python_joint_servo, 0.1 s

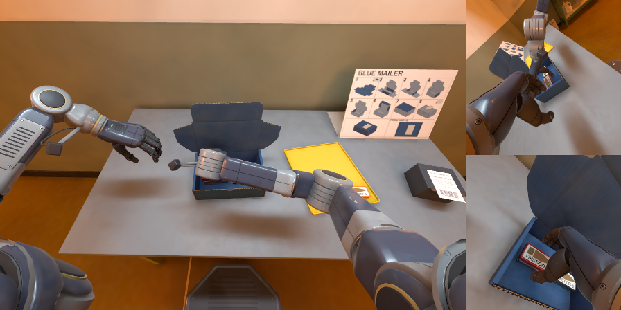R joints 2 52 -78 86 16 -86 74, 476 79 73, 0 0 -100, 100 5 0, 74, tips 15 2 124, 21 91 126, 4 91 126, -13 92 121, -28 93 108. L joints 70 74 -78 84 116 -88 -74, 438 269 202, 0 -14 -99, -2 99 -14, 51, tips 15 -14 124, 21 -80 125, 4 -81 125, -12 -81 122, -28 -83 109. Torso joints 602. Base. Head 0 53. Camera 108 2 655, 60 0 -80, 0 -100 0
right.servo_j([0.033, 0.908, -1.368, 1.498, 0.271, -1.499, 1.292])
right.gripper.move(0.074)
right.move_thumb(0.015, 0.002, 0.124)
right.move_index(0.021, 0.091, 0.126)
right.move_middle(0.004, 0.091, 0.126)
right.move_ring(-0.013, 0.092, 0.121)
right.move_little(-0.028, 0.093, 0.108)
left.servo_j([1.215, 1.291, -1.362, 1.467, 2.032, -1.538, -1.300])
left.gripper.move(0.051)
left.move_thumb(0.015, -0.014, 0.124)
left.move_index(0.021, -0.080, 0.125)
left.move_middle(0.004, -0.081, 0.125)
left.move_ring(-0.012, -0.081, 0.122)
left.move_little(-0.028, -0.083, 0.109)
torso.move(0.602)
base.move(0.000, 0.000, 0.000)
head.move(0.001, 0.920)

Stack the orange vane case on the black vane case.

right.servo_j([0.079, 0.971, -1.337, 1.612, 0.340, -1.604, 1.262])
right.move_ring(-0.013, 0.092, 0.122)
left.servo_j([1.215, 1.291, -1.362, 1.469, 2.031, -1.537, -1.299])
left.gripper.move(0.052)
left.move_ring(-0.013, -0.081, 0.122)
left.move_little(-0.028, -0.083, 0.110)
